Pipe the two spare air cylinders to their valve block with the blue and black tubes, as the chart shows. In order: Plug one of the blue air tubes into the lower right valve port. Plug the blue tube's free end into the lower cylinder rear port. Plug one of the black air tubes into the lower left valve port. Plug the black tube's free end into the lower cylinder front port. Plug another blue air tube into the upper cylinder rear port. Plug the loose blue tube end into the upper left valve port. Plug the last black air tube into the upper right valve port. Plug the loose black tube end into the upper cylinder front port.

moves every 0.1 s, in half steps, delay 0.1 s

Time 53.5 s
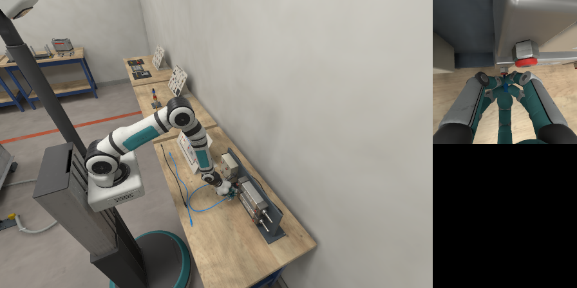C541 R524749425555583505458533415016t500486645i515492646m508511643r512483593l491498641e464598413

hold
R504498499
hold
hold
Rt500497502i502502501m493493494l507502496
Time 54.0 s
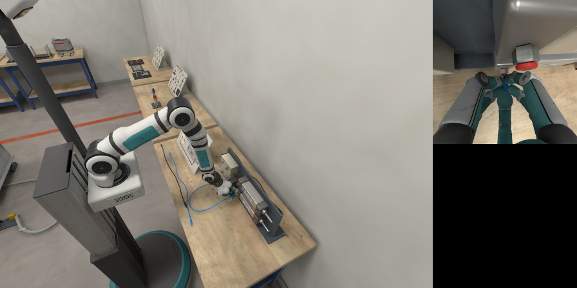C541 R525749425555583505459533415016t500486645i515492646m508511643r512483593l491498641e464598413

Rt500492500i506501501m505507500l492497500
Rt500489499
Rt500496499l492498500
Rm504506499l492498500
Rt500501502m501501502l496498503
Rm499498502l500499503
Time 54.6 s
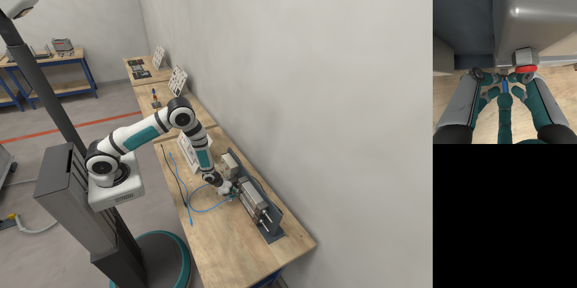C541 R525749425555583505459533415027t500479645i521493647m513518642r512483593l481495641e465598413

Rm496495501l504500501
Rm498497502l503500502
Rl501500502
hold
hold
